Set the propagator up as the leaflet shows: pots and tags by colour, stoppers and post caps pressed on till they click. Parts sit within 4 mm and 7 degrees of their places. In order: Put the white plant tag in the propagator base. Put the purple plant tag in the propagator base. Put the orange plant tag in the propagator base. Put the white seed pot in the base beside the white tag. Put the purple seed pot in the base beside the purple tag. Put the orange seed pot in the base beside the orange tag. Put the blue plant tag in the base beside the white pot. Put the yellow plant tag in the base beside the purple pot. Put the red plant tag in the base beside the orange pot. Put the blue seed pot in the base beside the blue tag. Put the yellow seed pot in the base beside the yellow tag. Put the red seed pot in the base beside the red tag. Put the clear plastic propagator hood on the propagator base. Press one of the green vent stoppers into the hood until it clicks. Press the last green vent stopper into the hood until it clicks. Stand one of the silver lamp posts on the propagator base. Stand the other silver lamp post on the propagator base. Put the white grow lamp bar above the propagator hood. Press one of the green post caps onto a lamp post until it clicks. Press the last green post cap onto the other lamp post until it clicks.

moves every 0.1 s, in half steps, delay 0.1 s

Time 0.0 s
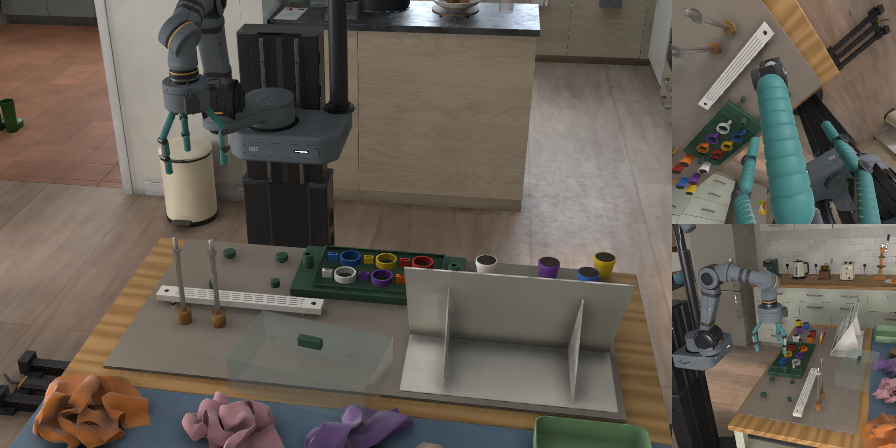C529 R416709703499600500402499518128e423629761

hold
B500503500
B500509500
B500519500
B500529500
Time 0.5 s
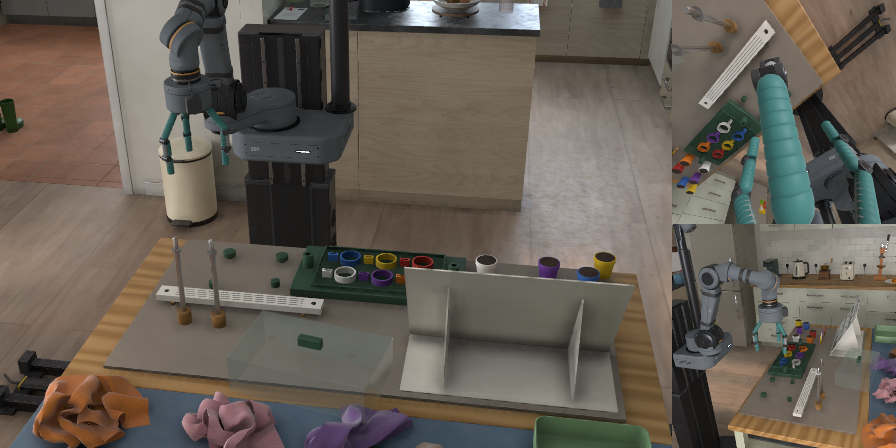C529 R418709702500600500402500518128e425629761

B500538500
B500545499
B500552499
B500557500
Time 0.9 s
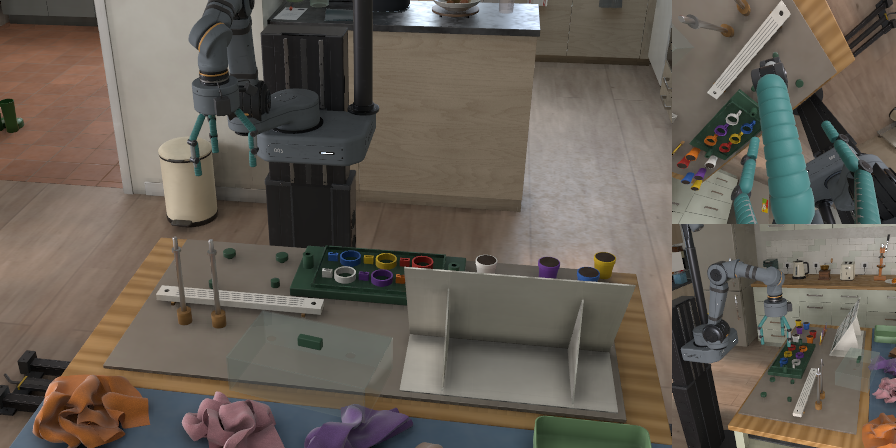C529 R436709699500600500402500518128e440629758

B500562500
B500565499
B500567499
B500567500
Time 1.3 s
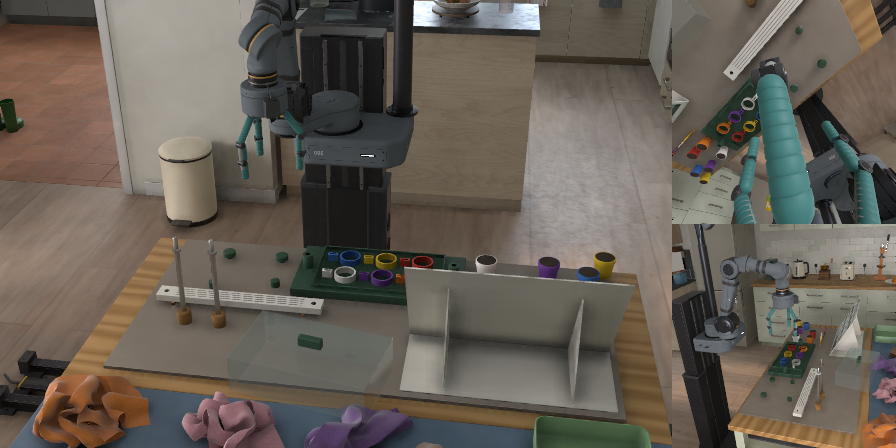C529 R463709694499600500402499518128e467629753

B500567500
B500565499
B500561499
B500556500
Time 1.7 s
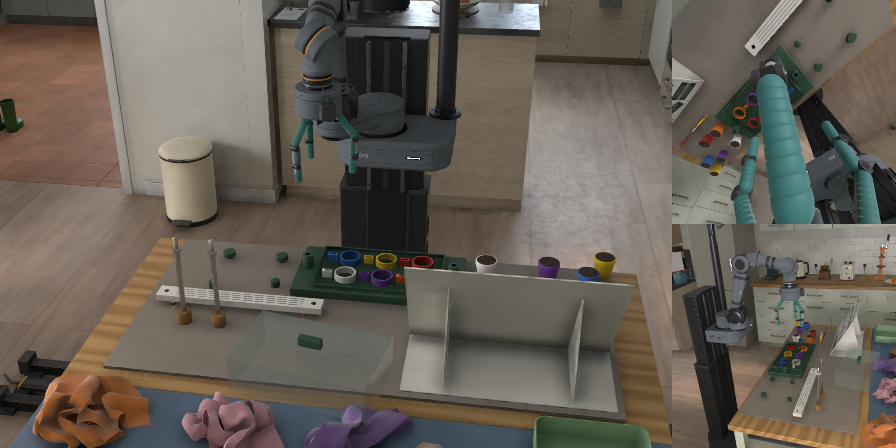C529 R492709689499600500402499518128e496629747

B500550500
B499543500
B499535500
B501527499
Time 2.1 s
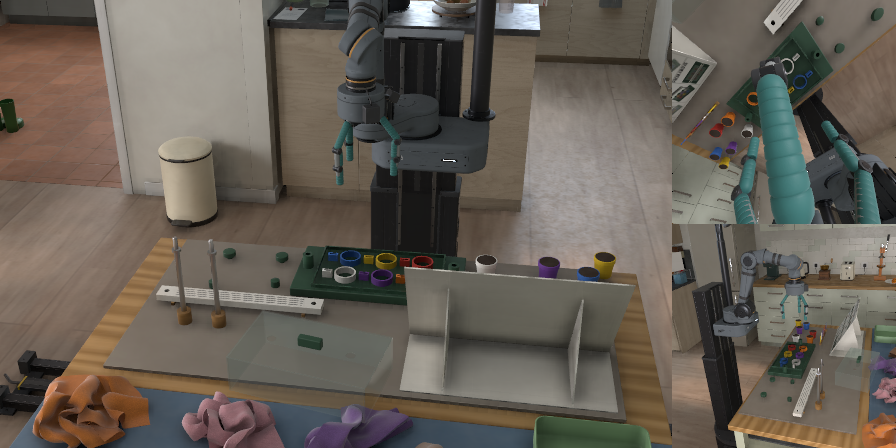C529 R514709685499600500402499518128e518629743

B501518499
B499508500
hold
hold
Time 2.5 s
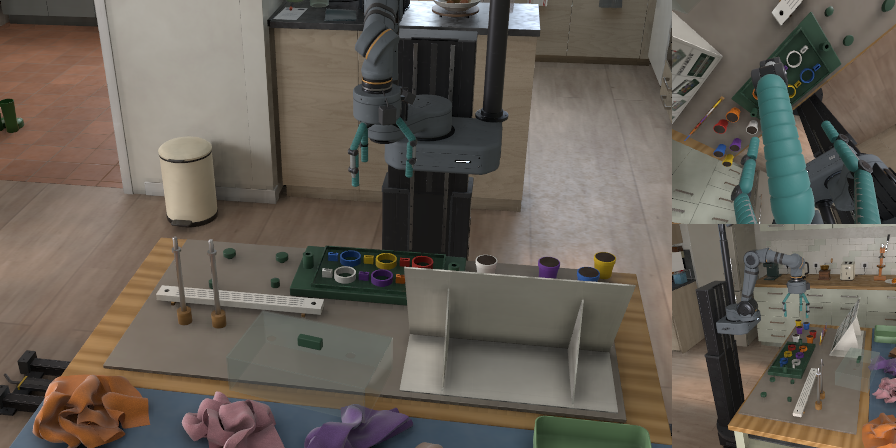C529 R520709684499600500402499519128e527629742

hold
hold
hold
hold
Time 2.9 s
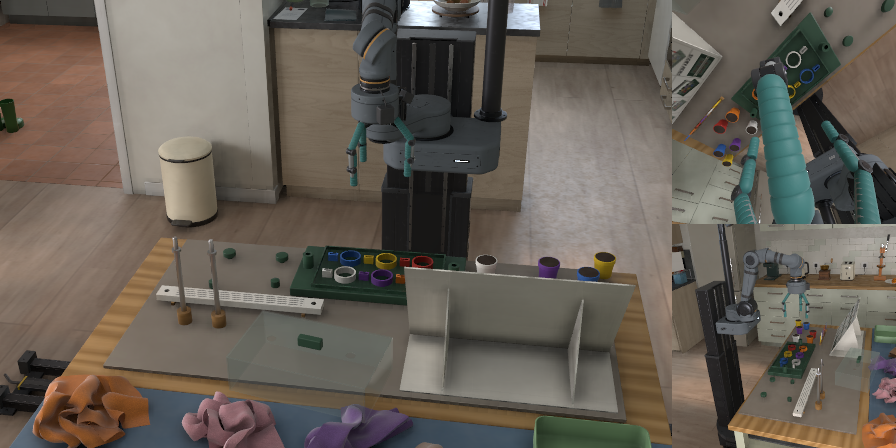C529 R519709684499600500402499519128e526629742

hold
hold
hold
R515502493500494500500
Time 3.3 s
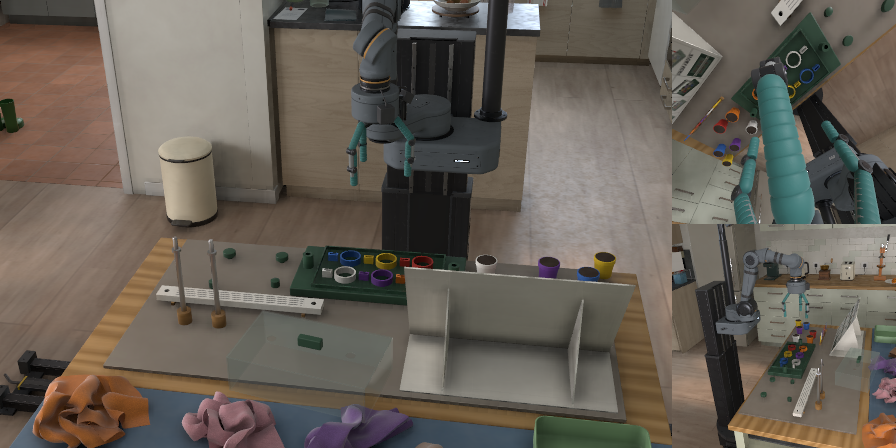C529 R519709684499600500402499519128e527629742

R528508485500488500500
R548522474500480500500
R564536467500474500460
R575548462500468500460
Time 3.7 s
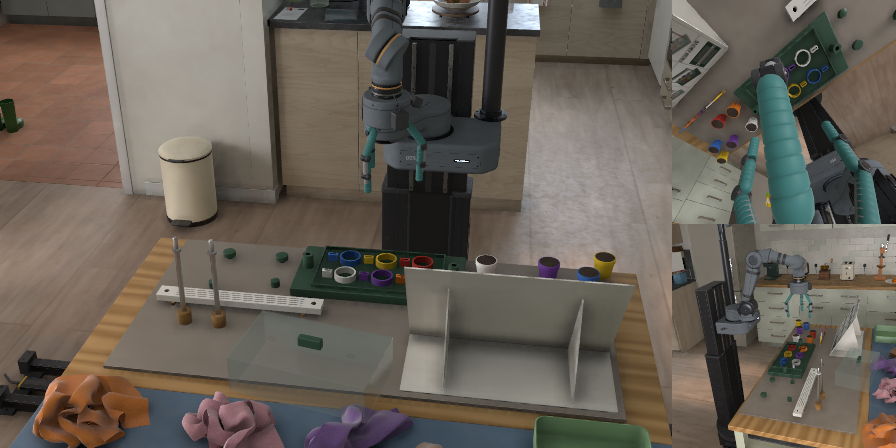C529 R527713680500600500400500507128e529630739

R579554460500464500460
R579556460498464501460
R580556459497464499460
R580556459499464498460
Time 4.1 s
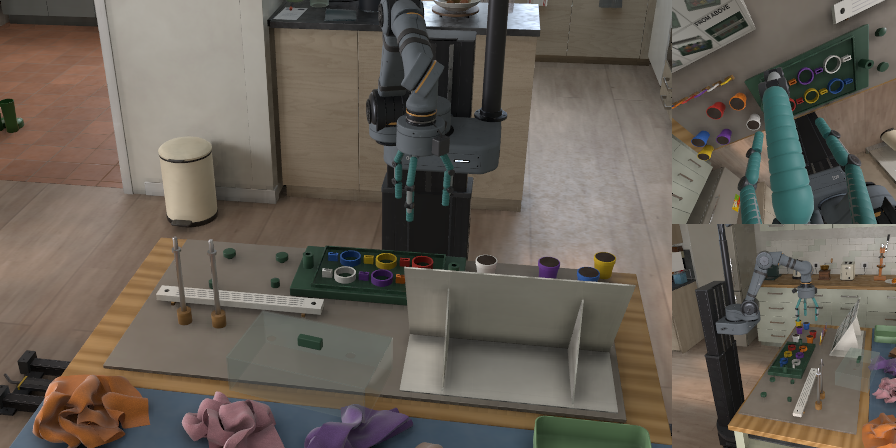C529 R544725671499600501402499480104e536633728

R580556459499464498460
R580556458497464499460
R580556459497464499460
R579556460497464499460
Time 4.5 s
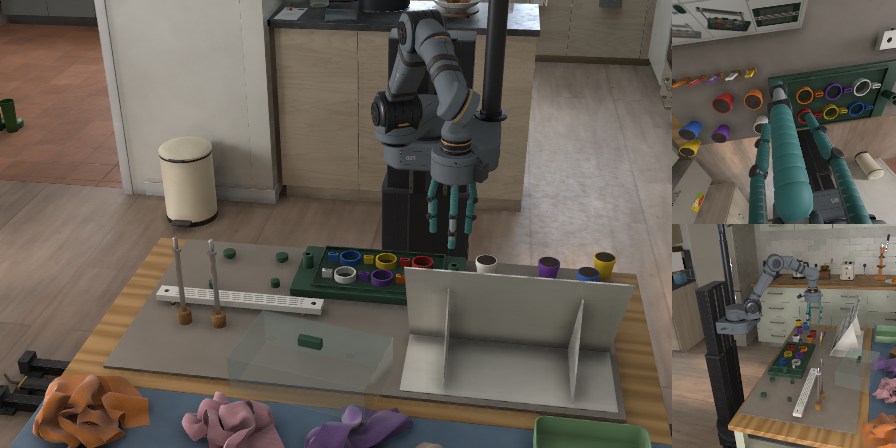C529 R562737662499600501411500454068e547639715

R578558458497464499461
R575560457498466496500
R569558462498468496500
R553552472497472499500
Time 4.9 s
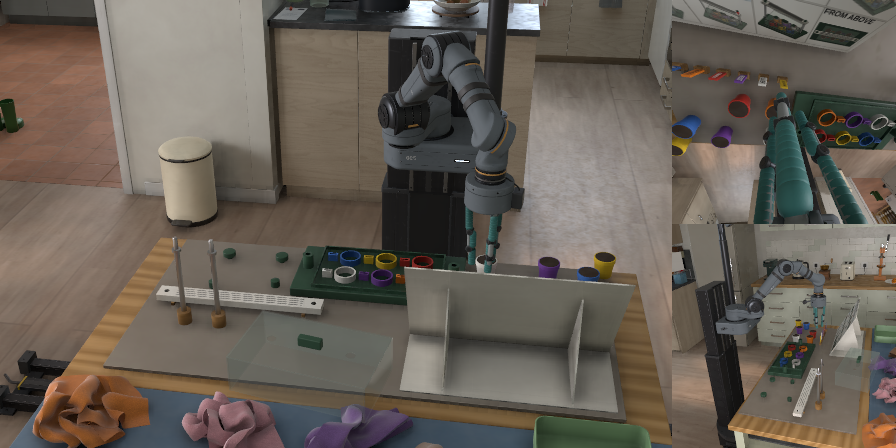C529 R579750654500600501426501433032e559648703

R537542479497480499500
R517530488497490499500
R503522497
R499514498
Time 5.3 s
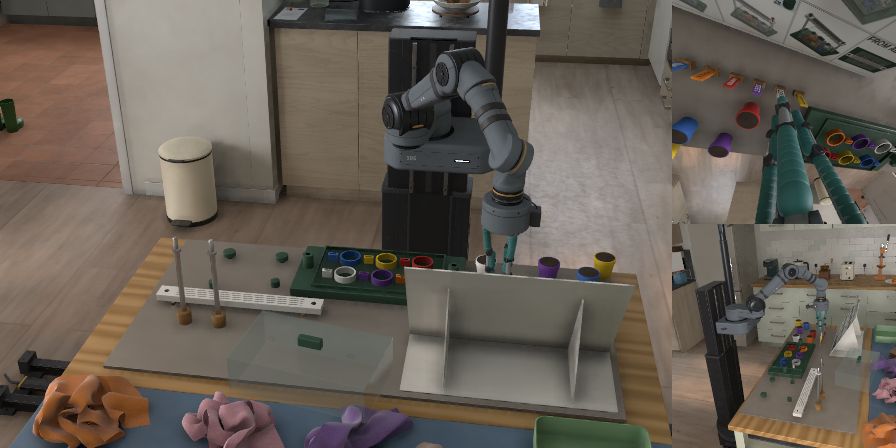C529 R586759650499600501435500424025e566655697

R500508500
hold
hold
hold
R498524496
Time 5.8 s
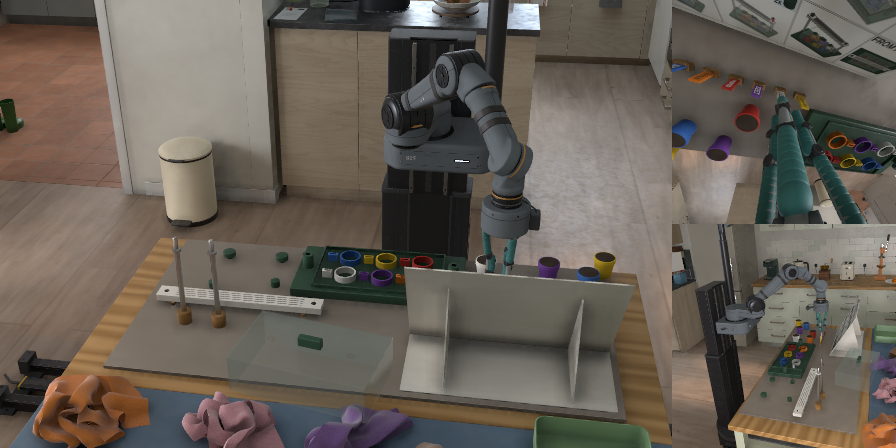C529 R586761650500600500435500424025e566656696

R499548494
R499550494
R501538497
R500526500
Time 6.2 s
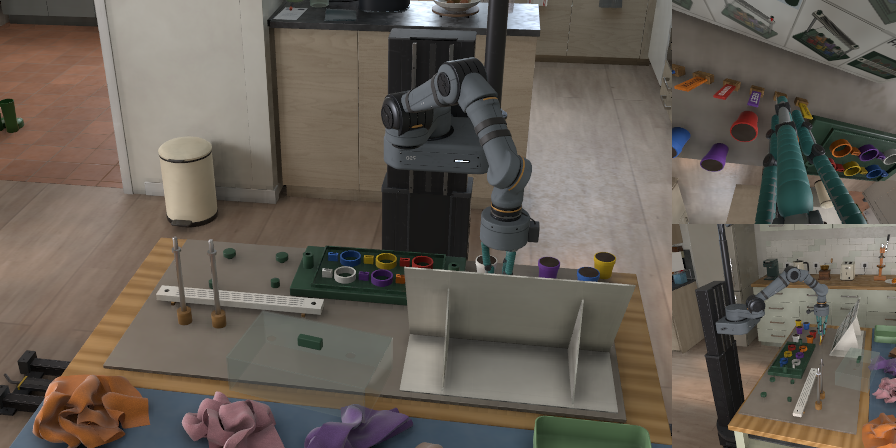C529 R586768649500600500435500424025e567661693

R500518500
R500510500
R500506500
hold
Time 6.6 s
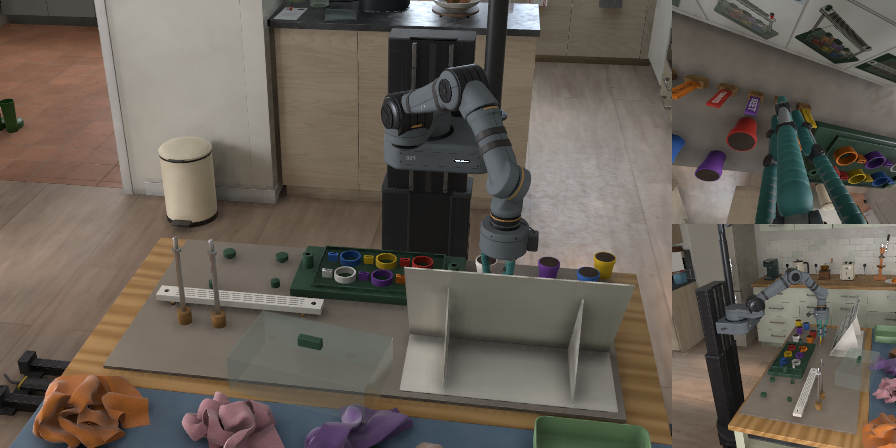C529 R586773649500600500435500424025e568663692

hold
R500500500500500500482
hold
hold
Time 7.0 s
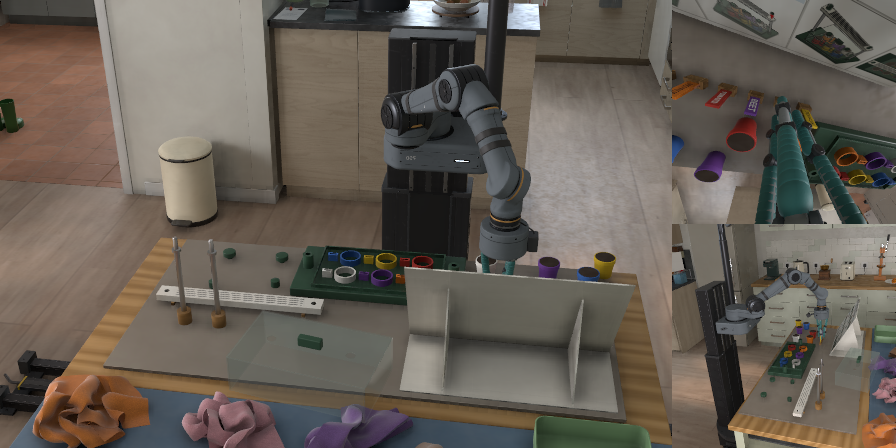C529 R586773649500600500435500424022e568663692

hold
hold
hold
hold
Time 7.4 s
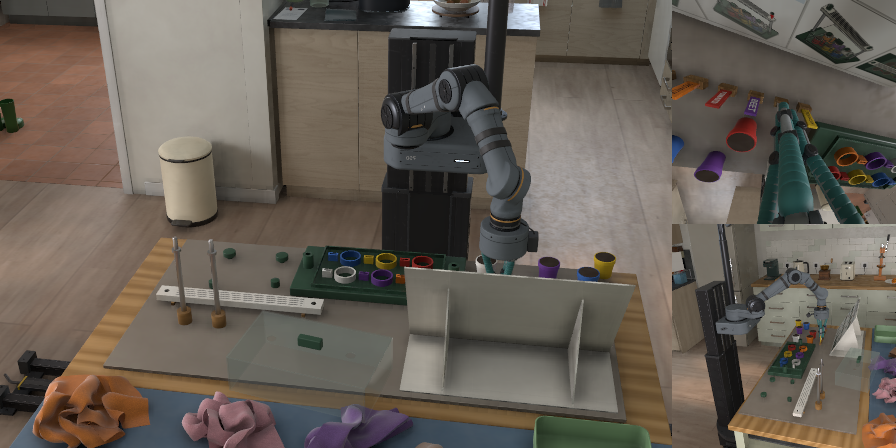C529 R586773649500600500435500424006e568663692

hold
R500482500
R500462500
R496438502
R492422506
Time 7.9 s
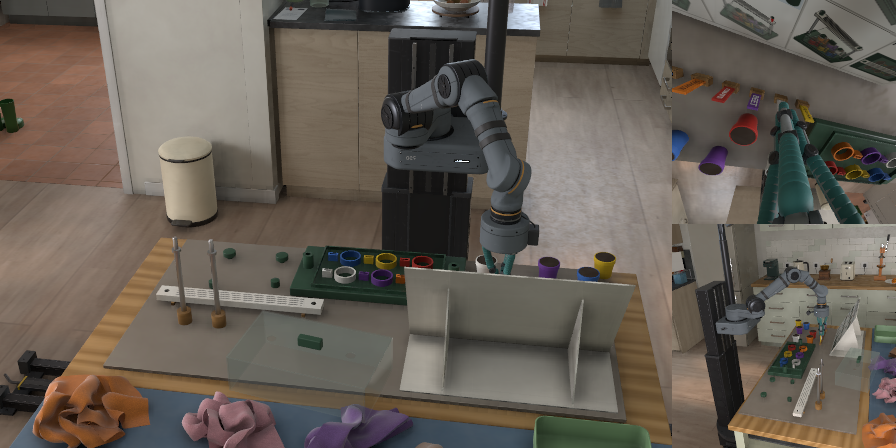C529 R586767649500600500435500424006e567661693

R474422512
R454434519
R430456529
R412478538e434472539
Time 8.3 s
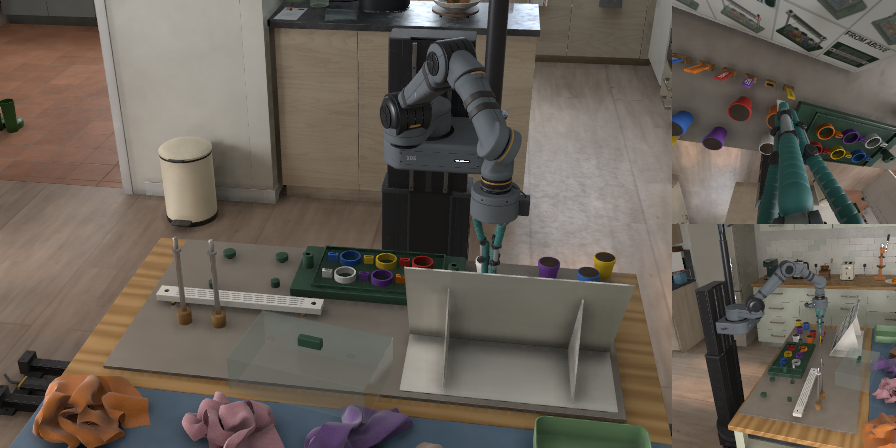C529 R578752652500600499435499424006e561651700

R400492541
R398498542
R400500541
R403500542
